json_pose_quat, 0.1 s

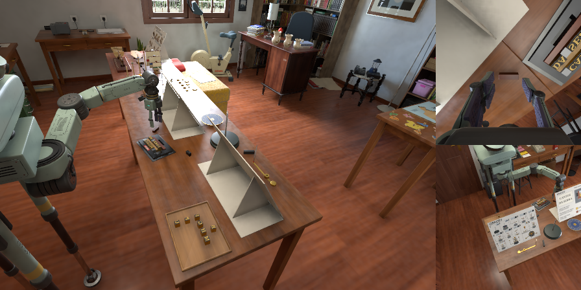R 640 442 62, 0 0 -100, -71 -71 1, 55. Base. Camera 457 -680 746, 37 71 -60, 90 -42 6
{"arm": {"position": [0.640, 0.442, 0.062], "rotation": [0.002, 0.924, -0.382, -0.002], "gripper": 0.055}, "base": [0.000, 0.000, 0.000]}

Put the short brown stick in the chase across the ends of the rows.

{"arm": {"position": [0.640, 0.442, 0.048], "rotation": [0.000, 0.925, -0.380, -0.001]}}
